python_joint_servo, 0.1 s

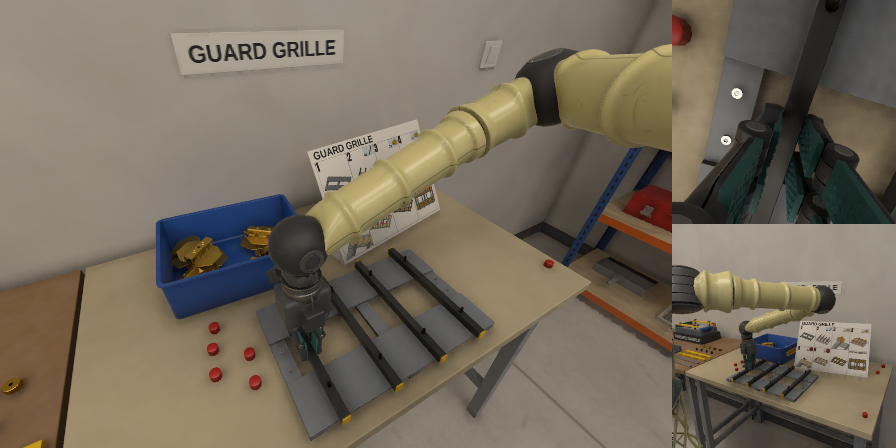R joints 70 72 82 121 70 71 -89, 547 -365 45, 0 0 -100, -61 -79 0, 15. Torso joints 751. Base. Camera 374 -73 555, 30 -75 -58, -92 -38 1
arm.servo_j([1.224, 1.256, 1.428, 2.120, 1.219, 1.232, -1.547])
arm.gripper.move(0.015)
torso.move(0.751)
base.move(0.000, 0.000, 0.000)

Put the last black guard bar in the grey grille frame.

arm.servo_j([1.222, 1.254, 1.425, 2.119, 1.215, 1.228, -1.545])
arm.gripper.move(0.000)
